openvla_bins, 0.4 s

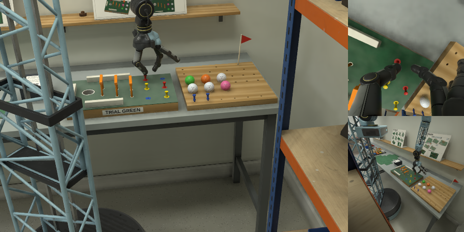R -106 -206 1911, 8 83 56, 85 -35 40, 23, tips 0 -24 175, 30 124 157, 0 22 178, -30 125 157. Base. Camera 832, -3 -87 -50

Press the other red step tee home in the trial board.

136 120 116 128 128 128 40 128 128 128 128 128 128 128 128 128 128 128 128 128 128 128
